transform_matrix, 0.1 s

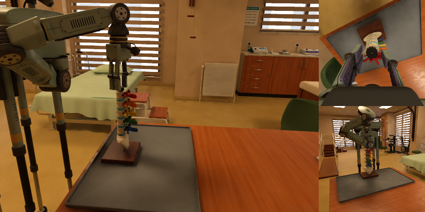R 591 -80 308, 0 0 -100, 20 98 0, 46. Base. Camera 963 -841 501, -26 91 -32, 96 28 2
matrix: -0.980 0.197 0.000 0.591 0.197 0.980 -0.003 -0.080 -0.001 -0.003 -1.000 0.308; gripper: 0.046
base: 0.000 0.000 0.000

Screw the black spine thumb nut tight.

matrix: -0.981 0.196 0.000 0.592 0.196 0.981 -0.003 -0.081 -0.001 -0.003 -1.000 0.322; gripper: 0.049
